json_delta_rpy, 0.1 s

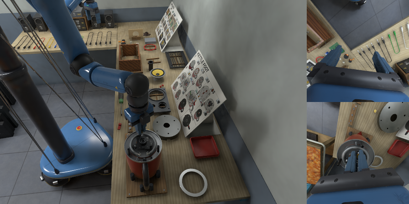R 123 -668 237, 0 0 -100, 99 -12 0, 10. L 520 309 271, 0 0 -100, -16 99 0, 94. Base. Camera -157 -1033 841, 49 51 -70, 72 -69 0

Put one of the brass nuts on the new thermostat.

{"right": {"position": {"x": -0.1, "y": -0.2, "z": -2.5}, "grip": 0.00}}
